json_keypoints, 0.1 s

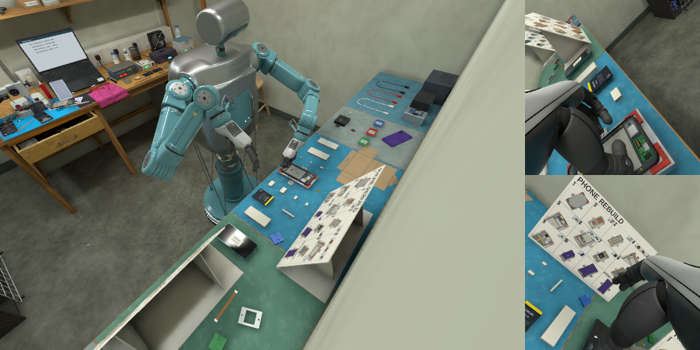R 448 -288 299, 0 0 -100, 100 0 0, 96, tips 15 -12 123, 21 106 124, 4 106 125. L 452 -4 49, 0 1 -100, -3 100 1, 14, tips 17 -26 107, 17 -68 108, 7 -43 74. Base. Camera 877 -686 846, -45 51 -73, 77 64 -2
{"right": {"points": [447.8, -288.4, 418.6, 389.8, -288.5, 298.6, 505.8, -288.4, 298.6], "thumb": [15.0, -11.9, 123.1], "index": [21.2, 105.6, 124.2], "middle": [4.0, 106.2, 125.3]}, "left": {"points": [452.3, -4.9, 169.4, 451.3, 12.8, 49.5, 452.3, -21.2, 49.4], "thumb": [17.2, -26.4, 106.9], "index": [17.1, -67.7, 108.1], "middle": [6.5, -43.2, 74.2]}, "base": [0.0, 0.0, 0.000]}

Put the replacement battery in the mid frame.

{"right": {"points": [448.0, -286.3, 414.1, 390.0, -286.4, 294.1, 506.0, -286.4, 294.1], "thumb": [15.0, -9.9, 123.6], "index": [21.2, 103.1, 124.8], "middle": [4.0, 103.7, 125.3]}, "left": {"points": [451.1, -0.8, 171.9, 450.1, 17.1, 52.0, 451.1, -17.3, 51.8], "index": [17.0, -67.9, 108.2], "middle": [6.5, -43.2, 74.4]}, "base": [0.0, -0.2, 0.000]}
